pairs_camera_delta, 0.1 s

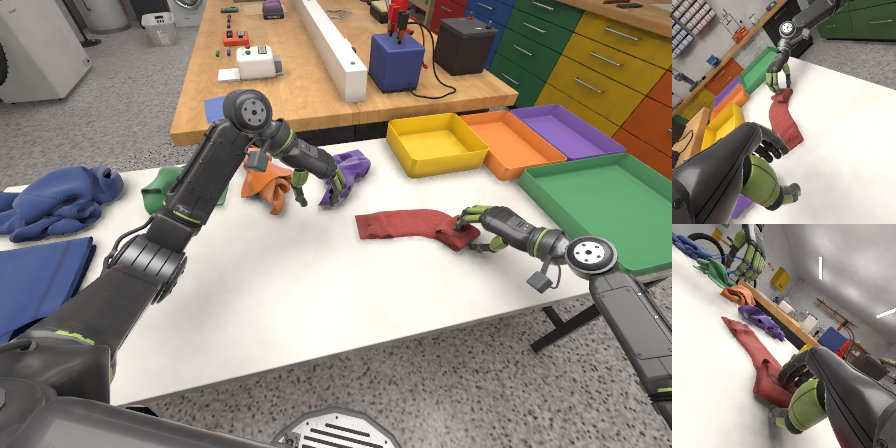R 304 29 659, -30 27 91, -53 -85 7, 40, tips 15 19 124, 21 74 126, 4 74 125, -12 75 122, -27 77 110. L -37 -50 602, 0 66 75, -100 7 -6, 45, tips 15 -17 125, 21 -76 125, 4 -77 125, -13 -78 122, -27 -80 109. Base. Head 11 49. Camera 546, 0 -65 -76

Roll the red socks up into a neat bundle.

R: position x=-1 y=-1 z=+3 grip=-10 thumb thumb_x=+1 thumb_y=+6 thumb_z=-1 index index_x=+0 index_y=-4 index_z=+0 middle middle_x=+0 middle_y=-1 middle_z=+0 ring ring_x=+0 ring_y=-7 ring_z=+0 little little_x=+0 little_y=-7 little_z=+0 | L: position x=+0 y=+0 z=+0 grip=-1 thumb thumb_x=+0 thumb_y=+0 thumb_z=+0 index index_x=+0 index_y=+0 index_z=+0 middle middle_x=+0 middle_y=+0 middle_z=+0 ring ring_x=+0 ring_y=+0 ring_z=+0 little little_x=+0 little_y=-1 little_z=+0
